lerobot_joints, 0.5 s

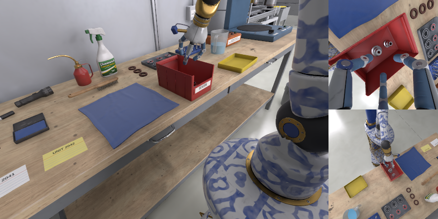R joints 20 12 -5 105 16 43 26, 534 -169 1061, 40 0 -92, 46 -87 20, 55, tips 0 -35 147, 31 18 147, -31 18 147. Torso joints 522. Camera 57 353 1306, 64 -49 -60, -65 -75 -8
{"j1.pos": 20.3, "j2.pos": 11.8, "j3.pos": -4.7, "j4.pos": 105.1, "j5.pos": 16.1, "j6.pos": 42.6, "j7.pos": 25.6, "grip.pos": 39, "thumb_x.pos": 0.0, "thumb_y.pos": -35.5, "thumb_z.pos": 146.8, "index_x.pos": 30.7, "index_y.pos": 17.8, "index_z.pos": 146.8, "middle_x.pos": -30.7, "middle_y.pos": 17.8, "middle_z.pos": 146.8, "t1.pos": 521.8}

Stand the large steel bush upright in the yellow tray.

{"j1.pos": 20.9, "j2.pos": 18.5, "j3.pos": -3.2, "j4.pos": 108.1, "j5.pos": 19.5, "j6.pos": 32.6, "j7.pos": 21.9, "grip.pos": 39, "thumb_x.pos": 0.0, "thumb_y.pos": -35.6, "thumb_z.pos": 146.9, "index_x.pos": 30.9, "index_y.pos": 18.3, "index_z.pos": 146.7, "middle_x.pos": -30.9, "middle_y.pos": 18.3, "middle_z.pos": 146.7, "t1.pos": 521.8}
